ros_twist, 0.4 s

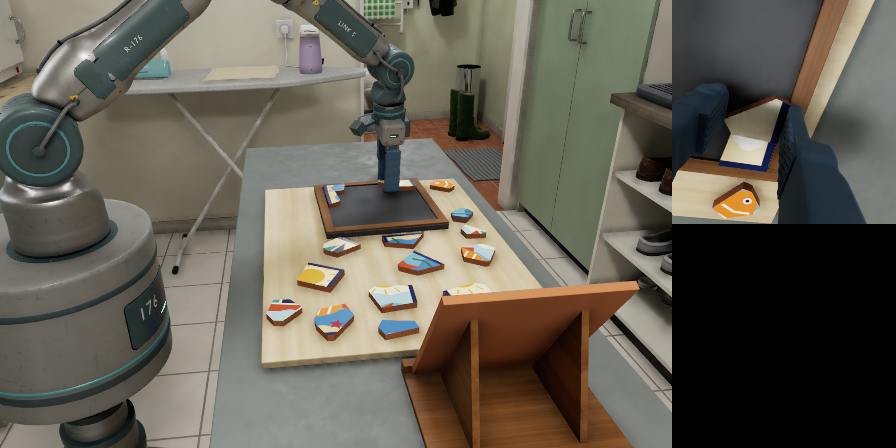R 563 388 903, -3 13 -99, -25 96 13, 46. Base. Camera 599 -777 1355, -11 89 -44, 99 12 -2

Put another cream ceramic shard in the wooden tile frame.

twist: {linear: {x: 0.001, y: 0.002, z: -0.004}, angular: {x: 0.00, y: 0.00, z: 0.00}}
gripper: {position: 0.061}
cmd_vel: {linear: {x: 0.000, y: 0.000}, angular: {z: 0.000}}
